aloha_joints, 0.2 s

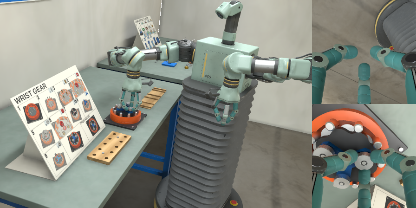R joints 75 49 -64 112 -145 136 164, 458 -259 76, 0 0 -100, 90 43 0, 20, tips 0 -18 147, 16 9 146, -15 10 146. L joints 113 40 -103 121 -105 101 -53, 409 166 141, 0 0 -100, -16 -99 0, 21, tips 0 18 146, 16 -9 147, -16 -9 147. Torso joints 315. Base. Camera 1569 496 676, -80 -45 -39, -52 84 11
[1.979, 0.702, -1.792, 2.107, -1.826, 1.754, -0.917, 0.15, 0.000, 0.018, 0.146, 0.016, -0.009, 0.147, -0.016, -0.009, 0.147, 1.310, 0.856, -1.121, 1.956, -2.537, 2.375, 2.856, 0.14, 0.000, -0.018, 0.147, 0.016, 0.009, 0.146, -0.015, 0.010, 0.146, 0.315, 0.000, 0.000, 0.000]

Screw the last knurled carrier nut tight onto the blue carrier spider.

[1.979, 0.702, -1.792, 2.107, -1.826, 1.754, -0.917, 0.15, 0.000, 0.018, 0.146, 0.016, -0.009, 0.146, -0.017, -0.009, 0.146, 1.364, 0.873, -1.197, 1.959, -2.455, 2.290, 2.500, 0.16, 0.000, -0.020, 0.147, 0.018, 0.010, 0.146, -0.017, 0.011, 0.146, 0.315, 0.000, 0.000, 0.000]
